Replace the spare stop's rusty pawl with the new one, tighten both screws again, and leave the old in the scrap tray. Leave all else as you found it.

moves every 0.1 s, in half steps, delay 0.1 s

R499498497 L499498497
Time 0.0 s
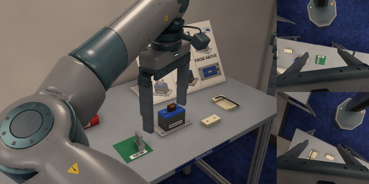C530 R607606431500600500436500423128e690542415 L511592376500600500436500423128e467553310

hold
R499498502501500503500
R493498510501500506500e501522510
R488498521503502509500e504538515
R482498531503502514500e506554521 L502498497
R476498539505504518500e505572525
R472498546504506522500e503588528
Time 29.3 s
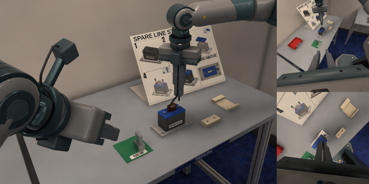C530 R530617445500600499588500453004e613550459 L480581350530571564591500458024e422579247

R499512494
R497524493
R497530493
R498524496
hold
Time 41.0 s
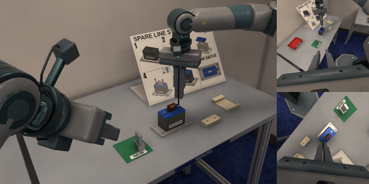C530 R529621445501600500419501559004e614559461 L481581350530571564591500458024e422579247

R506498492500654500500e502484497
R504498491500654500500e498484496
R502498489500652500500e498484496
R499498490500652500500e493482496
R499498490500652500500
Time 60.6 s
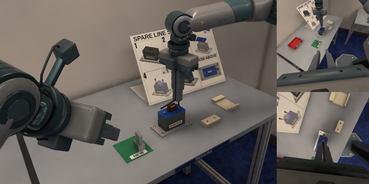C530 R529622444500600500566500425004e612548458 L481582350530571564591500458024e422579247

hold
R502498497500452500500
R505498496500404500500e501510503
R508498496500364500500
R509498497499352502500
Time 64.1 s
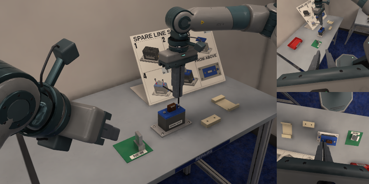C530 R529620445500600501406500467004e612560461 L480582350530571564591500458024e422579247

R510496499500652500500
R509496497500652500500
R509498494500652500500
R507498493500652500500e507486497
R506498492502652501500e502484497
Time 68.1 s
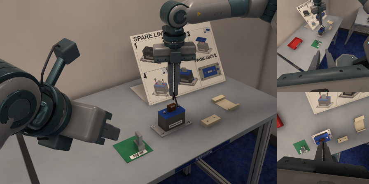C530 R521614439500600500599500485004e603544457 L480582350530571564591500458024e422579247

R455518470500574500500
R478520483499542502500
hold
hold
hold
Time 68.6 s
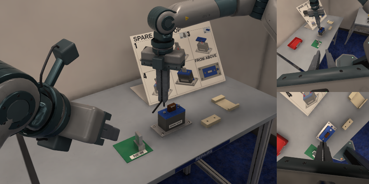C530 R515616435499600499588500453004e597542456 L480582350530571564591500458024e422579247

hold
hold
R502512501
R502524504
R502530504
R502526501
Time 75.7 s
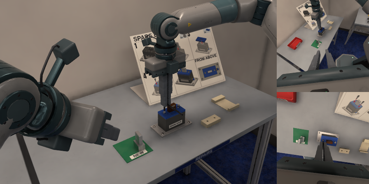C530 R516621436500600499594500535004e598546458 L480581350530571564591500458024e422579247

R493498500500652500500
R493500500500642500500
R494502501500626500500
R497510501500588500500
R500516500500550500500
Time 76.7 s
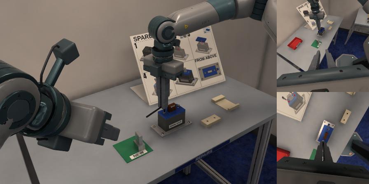C530 R515623436499600500572500430004e596543456 L480581350530571564591500458024e422579247

R507500497500404500500e499514504
R509500497500364500500
R511500498500352500500
R512500501500348500500
R511500502500346500500e505528511
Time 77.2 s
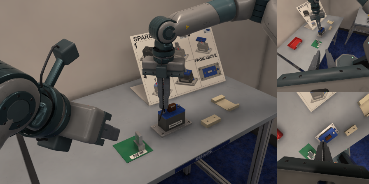C530 R516623436500600499600500493004e597547458 L480582350530571564591500458024e422579247

R509500504500346500500e508534513
R508500506499346502500e507534512
R507500507499346502500e505534511
R506500509499348502500e504528508
R504500508502350501500e501522506
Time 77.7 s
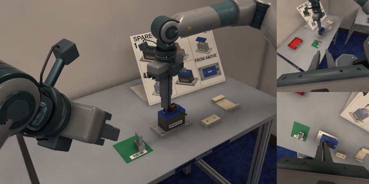C530 R516623436501600499554501584004e599552460 L480581350530571564591500458024e422579247

R502500508502352501500
R500500507502354501500
R499500509500354500500
R497500508500352500500e497520505
R496500507500350500500e493514503
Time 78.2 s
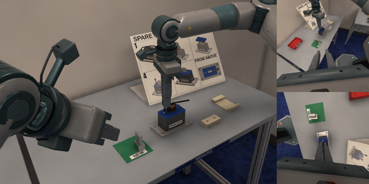C530 R516623437501600500447500585004e599557461 L480582350530571564591500458024e422579247

R494500506500348500500
R493500503500346500500
R492500502500346500500
R491500499500346500500e486516503
R492500497500346500500e489512502
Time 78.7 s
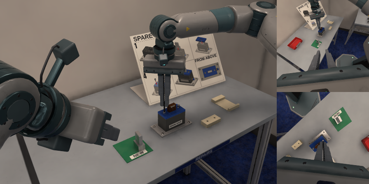C530 R516623437501600500400501506004e597560461 L480582350530571564591500458024e422579247

R493500496500346500500e487512501
R494500494500346500500e489516502
R496500492500346500500e489516502
R498500492500346500500e489518502
R500494493500382500500
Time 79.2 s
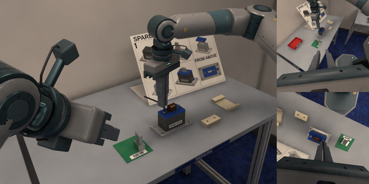C530 R515623437500600501447500415004e595562462 L480581350530571564591500458024e422579247

R501484496500444500500
R502478501500520500500
R504478505500584500500e498482496
R506488506500624500500e507480497
R507496504500644500500e507482497
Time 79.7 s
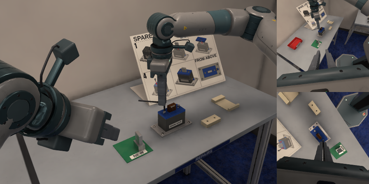C530 R515620437500600500449500414004e595561461 L480582350530571564591500458024e422579247

R508500503500650500500e508486498
R509498501500652500500e507484497
R511498502500652500500
R512498501500652500500
R511498498500652500500
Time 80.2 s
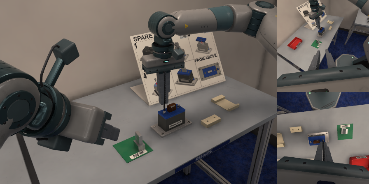C530 R516621437501600500400501491004e598558461 L480582350530571564591500458024e422579247

R509498497500652500500e507484497
R509498494502652501500e505480496
R507498493502648501500e504488498
R508498491500644500500
R506498492500644500500
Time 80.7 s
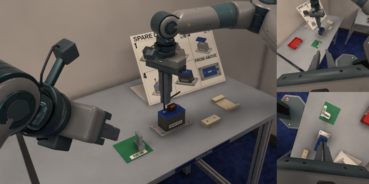C530 R516621437501600500443500582004e599555460 L480582350530571564591500458024e422579247

R503498492500646500500
R501498491500650500500e496482495
R499498490500652500500e494480494
R499498490500652500500e493478493
R497498491500652500500e490478493
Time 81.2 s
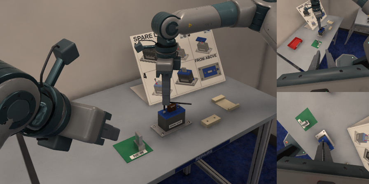C530 R516621436501600499541501591004e599552459 L480582350530571564591500458024e422579247

R496498492500652500500e488478492
R494498494500652500500e488476492
R492498494500652500500e487478491
R492498497500652500500e487476491
R493498500500650500500e487466487
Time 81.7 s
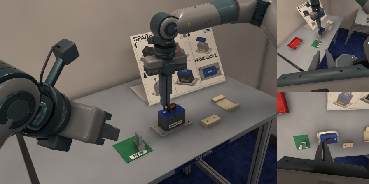C530 R516621436500600499600500508004e598547458 L480582350530571564591500458024e422579247

R494500501500640500500
R496504502500618500500
R497512501501576498500
R500516500
hold
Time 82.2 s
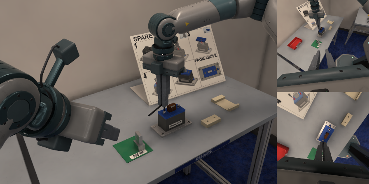C530 R515622436500600500574500433004e596543456 L480582350530571564591500458024e422579247

R503506499500504500500
hold
hold
hold
R504500498500452500500e499504502
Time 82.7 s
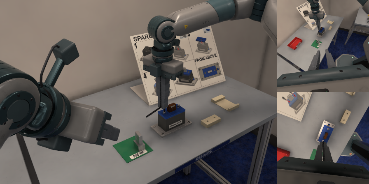C530 R515623436500600500572500430004e596544457 L480582350530571564591500458024e422579247

R507500497500404500500
R509500497500364500500
R511500498500352500500
R512500501500348500500e508526510
R511500502500346500500e506524509
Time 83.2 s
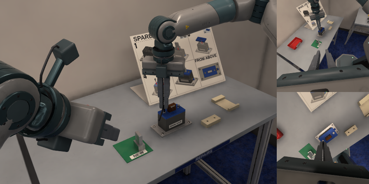C530 R516623436500600499600500494004e597547458 L480582350530571564591500458024e422579247

R509500504500346500500e507534512
R508500506500346500500e502536511
R507500507500348500500e505534511
R506500509499350502500e504528508
R504500508499352502500e503524507
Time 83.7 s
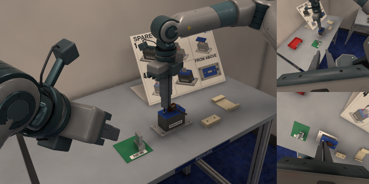C530 R516623436501600499553500585004e599553460 L480582350530571564591500458024e422579247

R502500508501354503500e501522506
R500500507502354501500
R499500509502354501500
R497500508500354500500e495518504
R496500507500352500500e489516502
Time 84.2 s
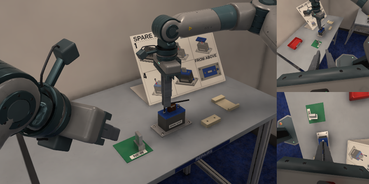C530 R516623437501600500446500584004e599557461 L480582350530571564591500458024e422579247

R494500506500350500500e489514502
R493500503502348501500e484516502
R492500502502346501500
R491498499502346501500
R492498497500346500500e484516502
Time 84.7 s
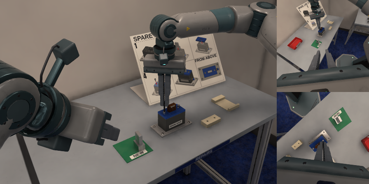C530 R516623437500600500400500505004e597561461 L480582350530571564591500458024e422579247

R493500496500346500500e483514501
R494500494500348500500e487512501
R496500492500348500500e487514501
R497500491500348500500e487514501
R500494493500382500500
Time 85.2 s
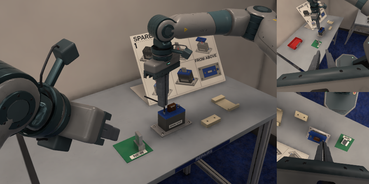C530 R515623437500600500447500415004e595563462 L480582350530571564591500458024e422579247

R501484496500444500500
R502478501500520500500
R502478504500584500500
R505488503502624501500e504484498
R507496504500642500500e507482497
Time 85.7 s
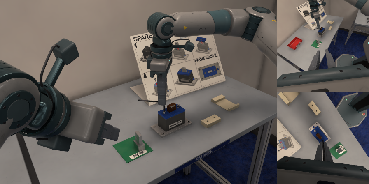C530 R515620437500600500457500410004e595562461 L481581350530571564591500458024e422579247

R508498506500650500500e507482497
R509498504500652500500e508486498
R511498502500652500500e508486498
R510498499500652500500e508486498
R511498498500652500500e511484498
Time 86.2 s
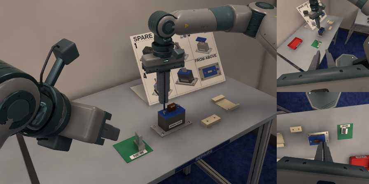C530 R515620437501600501400501491004e597558461 L480582350530571564591500458024e422579247

R509498497500652500500e507484497
R511498495500652500500e505484496
R509498494500652500500e505484496
R508498491502652501500e505484496
R505498489500652500500e501482496
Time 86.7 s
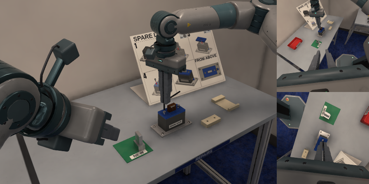C530 R516620437501600500444501583004e599555460 L480582350530571564591500458024e422579247

R502498489500652500500e496480495
R502498489500652500500e494480494
R499498490500654500500e494480494
R497498491500654500500e494480494
R497498491500652500500e490478493
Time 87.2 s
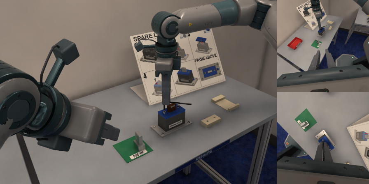C530 R516620436500600499545501589004e599551459 L480582350530571564591500458024e422579247

R494498494500652500500e488476492
R494498494501652498500
R492498497501652498500
R492498497500652500500
R493498500500648500500e489476491
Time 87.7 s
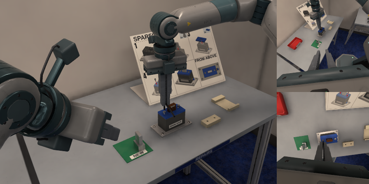C530 R516620436500600499600500504004e597546458 L480582350530571564591500458024e422579247

R494502501500636500500
R496506502500610500500
R497514501500568500500
R500514500
R501512498500510500500
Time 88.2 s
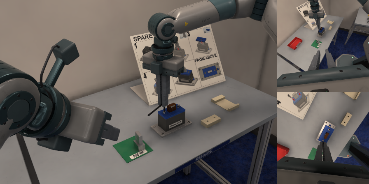C530 R515622436499600499573500432004e596543457 L480582350530571564591500458024e422579247

hold
hold
hold
R504500498502452501500
R507498497502404501500e501516506
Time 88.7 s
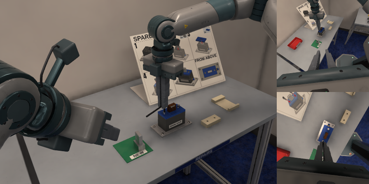C530 R515623436500600499572500431004e596544457 L480582350530571564591500458024e422579247

R509498497500364500500
R510498499500352500500
R512498501500348500500e504524508
R511498502500348500500e509522508
R509498504500348500500e505532511
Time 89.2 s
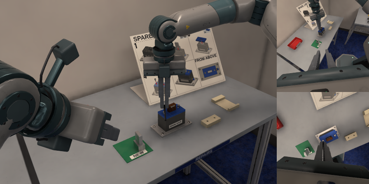C530 R516623436500600499599500516004e598548458 L480582350530571564591500458024e422579247

R508498506500348500500e507536512
R507498507500348500500e505534511
R506498509501350503500e503526507
R503498509501352503500e501522506
R501498510501354503500e499520504
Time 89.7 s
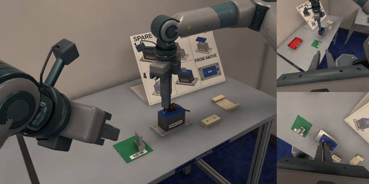C530 R517623436501600499525501597004e599554460 L480581350530571564591500458024e422579247

R499500509502354501500e497522505
R497500508502354501500e495518504
R497500508502352501500e495518504
R496500507500350500500e491518503
R494498506500350500500e491518503
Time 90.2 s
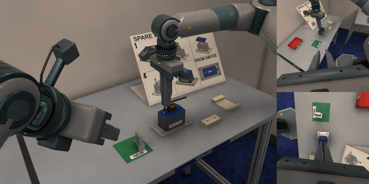C530 R516623437501600500438500578004e599558461 L480581350530571564591500458024e422579247

R493498503500348500500e484516502
R492498502502348501500
R491498499502346501500
R492498497502346501500e484516502
R493498496500346500500e487510501
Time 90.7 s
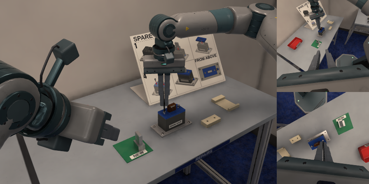C530 R515623437500600501401500484004e597561462 L480582350530571564591500458024e422579247

R494498494500348500500
R496498492500348500500
R497498491500346500500
R499492494500382500500
R499482497500444500500e496496499
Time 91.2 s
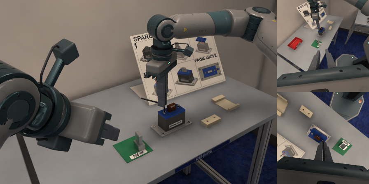C530 R515623437500600500466500406004e595564462 L480582350530571564591500458024e422579247

R502478501502520501500e499484497
R504480505502584501500e502480497
R507490504500624500500e504486498
R507496504500644500500e508484498
R507498504500650500500e504486498
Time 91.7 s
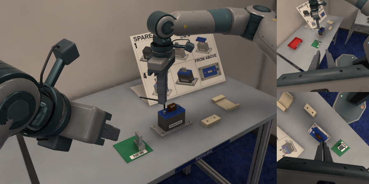C530 R515620437500600501441500420004e596561461 L480581350530571564591500458024e422579247

R509498504500652500500e508486498
R511498502500652500500e508488498
R512498501500652500500e511486498
R511498498500652500500e507486497
R509498497502652501500e507484497
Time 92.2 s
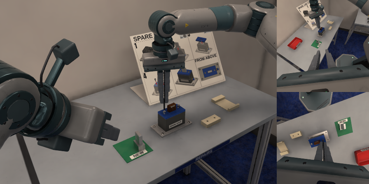C530 R516620437501600500401501512004e598558461 L480582350530571564591500458024e422579247

R509498494502652501500e507484497
R508498491502652501500e505482496
R507498490500652500500e501482496
R507498490500652500500e501482496
R504496491500652500500e499480494
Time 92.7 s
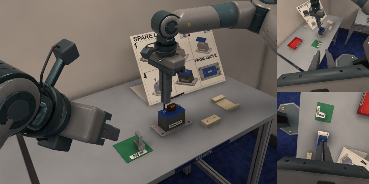C530 R516620437501600500462500593004e599554460 L480582350530571564591500458024e422579247

R501498491500652500500e499478494
R499498490500654500500
R497498491500654500500
R497498491502652501500
R496498492502652501500e493478493
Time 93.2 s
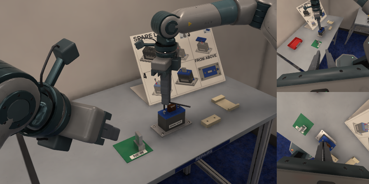C530 R516620436501600499563500578004e599550459 L480581350530571564591500458024e422579247

R493498493500652500500e489474491
R493498496500652500500e488472489
R491496499500652500500e487476491
R493498500500648500500e491476492
R494502501500636500500
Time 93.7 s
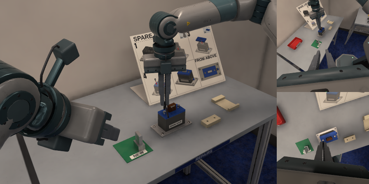C530 R516620436500600499599500483004e597545457 L480582350530571564591500458024e422579247

R497508501500610500500
R497514501500568500500
R500514500
R501512498500510500500
hold
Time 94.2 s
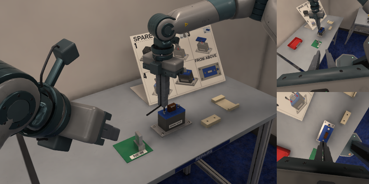C530 R515622436500600499572500431004e596543457 L480582350530571564591500458024e422579247

hold
hold
R504498498500452500500
R507498497500404500500e501514506
R509498497500366500500
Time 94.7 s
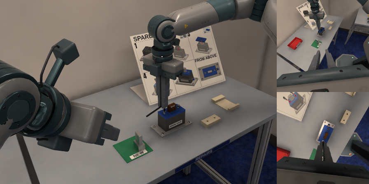C530 R515623436500600500579500439004e596545457 L480582350530571564591500458024e422579247

R509498497500352500500
R510498499500348500500
R509498501500346500500e506526509
R509498504499346502500e508534510
R508498506499348502500
